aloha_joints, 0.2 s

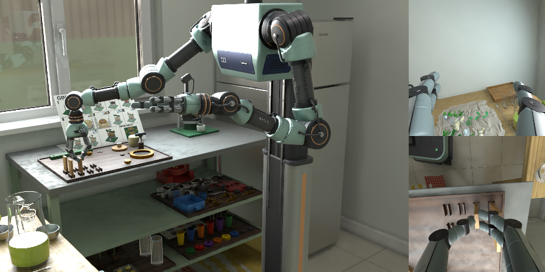R joints 42 22 37 17 -81 -27, 582 -463 85, 0 0 -100, 99 16 0, 2, tips 0 -10 145, 12 9 147, -12 10 146. L joints -15 8 132 -3 -23 91, 548 250 419, 100 -2 9, -1 -98 -18, 126, tips 0 75 145, 12 -74 147, -12 -74 147. Torso joints 897. Base. Camera 959 1373 650, -44 -86 -26, -89 46 -1
[-0.253, 0.142, 2.306, -0.061, -0.395, 1.586, 1.00, 0.000, 0.075, 0.145, 0.012, -0.074, 0.147, -0.012, -0.074, 0.147, 0.730, 0.390, 0.647, 0.289, -1.421, -0.469, 0.02, 0.000, -0.010, 0.145, 0.012, 0.009, 0.147, -0.012, 0.010, 0.146, 0.897, 0.000, 0.000, 0.000]

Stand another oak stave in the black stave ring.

[-0.254, 0.142, 2.306, -0.061, -0.395, 1.586, 1.00, 0.000, 0.075, 0.145, 0.012, -0.074, 0.147, -0.012, -0.074, 0.147, 0.711, 0.399, 0.717, 0.298, -1.473, -0.456, 0.00, 0.000, 0.009, 0.134, 0.012, -0.007, 0.138, -0.012, -0.006, 0.139, 0.897, 0.000, 0.000, 0.000]
